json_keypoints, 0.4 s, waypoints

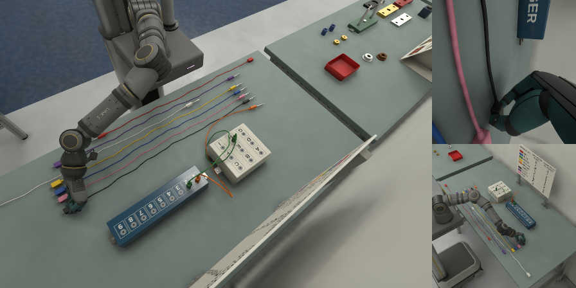R 446 -524 10, -1 -70 -71, 100 -1 0, 4, tips 13 27 104, 13 51 105, 6 37 54. Base. Camera 804 -329 747, -33 36 -87, 62 78 10
{"arm": {"points": [446.7, -439.3, 95.6, 433.9, -523.6, 10.4, 458.2, -523.8, 10.3], "thumb": [12.5, 27.3, 103.8], "index": [13.0, 51.2, 104.7], "middle": [5.8, 37.3, 53.7]}, "base": [0.0, 0.0, 0.000]}

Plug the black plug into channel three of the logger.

{"arm": {"points": [450.0, -435.4, 120.7, 439.1, -519.7, 35.4, 459.1, -519.8, 35.3], "thumb": [13.6, 36.3, 100.9], "index": [14.0, 42.1, 101.8], "middle": [5.8, 38.3, 52.7]}, "base": [0.0, -0.7, 0.000]}
